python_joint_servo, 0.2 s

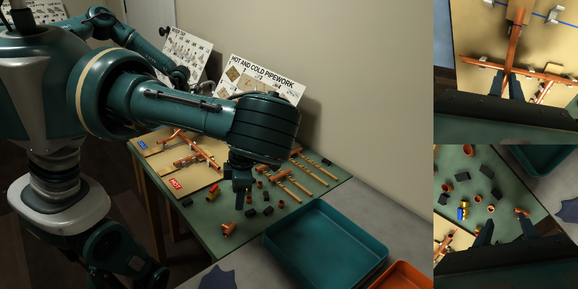R joints 39 104 -76 132 74 -56 91, 230 -403 91, -1 2 -100, -84 -55 -1, 53. L joints 97 -5 -129 74 -69 55 46, 461 -41 78, 0 0 -100, -39 -92 0, 14. Torso joints 469. Base. Camera -301 -658 683, 70 43 -58, 53 -85 1
right.servo_j([0.681, 1.809, -1.325, 2.306, 1.287, -0.979, 1.593])
right.gripper.move(0.053)
left.servo_j([1.700, -0.083, -2.251, 1.295, -1.197, 0.960, 0.807])
left.gripper.move(0.014)
torso.move(0.469)
base.move(0.000, 0.000, 0.000)

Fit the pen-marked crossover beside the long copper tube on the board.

right.servo_j([0.662, 1.833, -1.372, 2.322, 1.242, -0.923, 1.763])
left.gripper.move(0.000)
